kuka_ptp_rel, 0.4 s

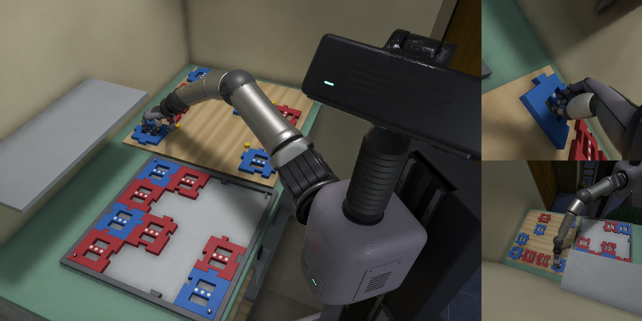R joints 149 66 -43 58 -134 19 95, 345 -721 846, 8 -17 -98, 83 -53 16, 11, tips 13 35 104, 18 60 107, 3 58 107, -8 34 54. Torso joints 707. Base. Camera 372 321 1655, -23 -69 -69, -95 31 0

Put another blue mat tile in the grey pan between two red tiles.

PTP_REL {A1 1.74, A2 -2.28, A3 -2.70, A4 1.36, A5 0.90, A6 0.76, A7 0.68}
GRIP(0.0)
